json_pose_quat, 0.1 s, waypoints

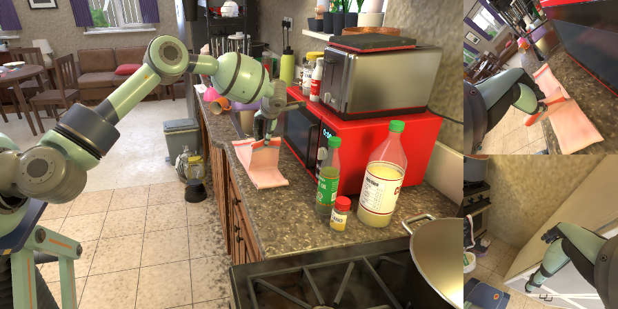R 315 5 362, 0 0 -100, 100 0 0, 96, tips 15 -12 123, 21 106 124, 4 106 125, -13 107 122. L -281 758 143, -1 -7 -100, 100 1 -1, 0, tips 15 -35 125, 22 -50 126, 4 -50 126, -12 -47 122. Camera 588 499 585, -87 14 -48, 18 98 -3
{"right": {"position": [0.315, 0.005, 0.362], "rotation": [0.001, 0.708, 0.706, -0.001], "gripper": 0.096, "thumb": [0.015, -0.012, 0.123], "index": [0.021, 0.106, 0.124], "middle": [0.004, 0.106, 0.125], "ring": [-0.013, 0.107, 0.122]}, "left": {"position": [-0.281, 0.758, 0.143], "rotation": [0.021, 0.702, 0.712, -0.030], "gripper": 0.000, "thumb": [0.015, -0.035, 0.125], "index": [0.022, -0.050, 0.126], "middle": [0.004, -0.050, 0.126], "ring": [-0.012, -0.047, 0.122]}}

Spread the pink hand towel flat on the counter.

{"right": {"rotation": [0.000, 0.708, 0.706, 0.000]}, "left": {"position": [-0.207, 0.759, 0.166], "rotation": [0.040, 0.697, 0.715, -0.041], "thumb": [0.019, -0.071, 0.109], "index": [0.018, -0.030, 0.116], "middle": [0.005, -0.040, 0.121]}}
